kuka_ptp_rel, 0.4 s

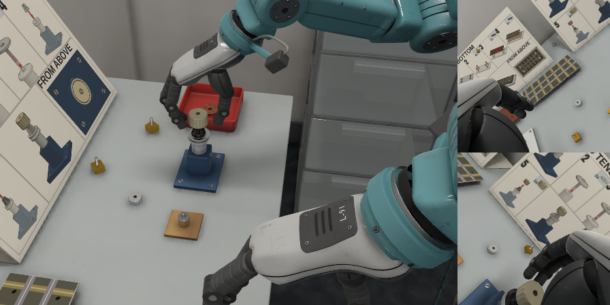R joints 23 29 -20 106 20 -77 23, 507 -254 119, -1 -1 -100, 100 5 -1, 39, tips 15 20 124, 24 73 125, 6 74 125. L joints 16 0 -23 139 -11 -115 16, 387 135 228, 0 0 -100, -100 0 0, 96, tips 15 12 123, 21 -106 124, 4 -106 125. Torso joints 368. Base. Camera 427 378 614, 4 -75 -66, -100 -7 1

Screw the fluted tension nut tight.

R: PTP_REL {A1 11.54, A2 7.86, A3 -6.58, A4 -17.85, A5 43.07, A6 4.40, A7 -56.87}
R: GRIP(38.9)
L: PTP_REL {A1 -0.01, A2 0.02, A3 0.06, A4 -0.01, A5 0.05, A6 0.02, A7 -0.01}
